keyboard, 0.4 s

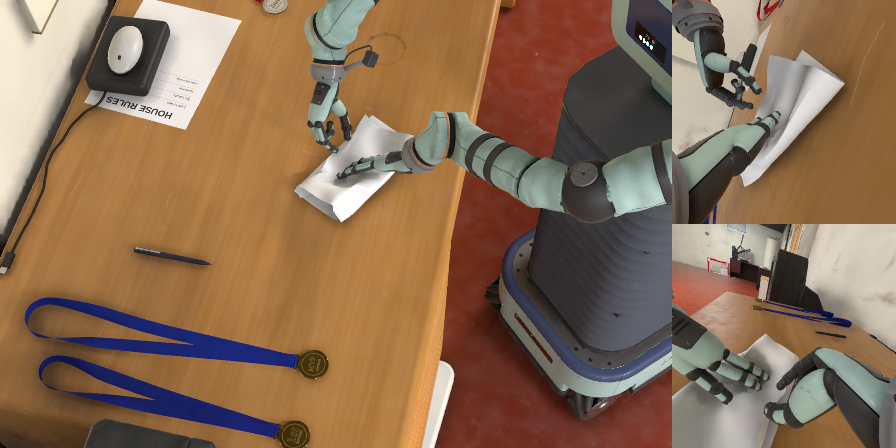R -83 1458 995, 36 88 -32, -67 0 -74, 11, tips 13 21 104, 13 54 105, 5 36 62. L -1 1506 912, -11 95 -31, 91 -3 -41, 25, tips 47 -87 63, 23 -120 81, 4 -129 86. Camera 2253, -5 87 49, 100 6 0

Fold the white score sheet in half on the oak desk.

R> a11 f14 s16 k1 q1 l1 x5 thumb -1 -2 1 index -2 5 1 middle 0 0 1 L> x2 index -1 1 2
